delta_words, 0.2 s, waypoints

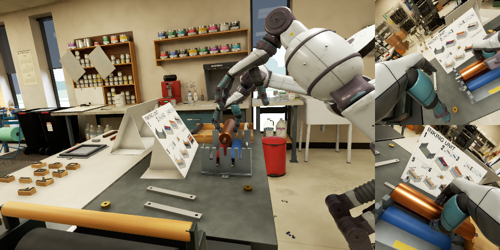R 165 252 979, 0 100 1, -96 0 27, 45, tips 22 26 153, 30 91 154, 6 91 154. L 183 104 751, 0 100 0, 96 0 -27, 119, tips 21 14 152, 30 -130 154, 6 -130 154. Base. Camera 401, -2 22 98, 100 8 0

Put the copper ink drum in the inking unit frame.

R down 1 near 6 tipaway 0 close 15t502530492i500481495m500490497 L right 1 up 1 away 1 tipaway 0 B500500500
